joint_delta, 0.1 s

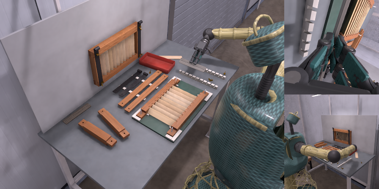R joints 141 82 29 107 -30 -70 -1, 587 -407 103, -7 82 -57, -5 57 82, 5. Torso joints 595. Base. Camera -73 884 1127, 48 -54 -69, -75 -66 0

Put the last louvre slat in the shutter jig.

R450478490462532509428495 B500500500
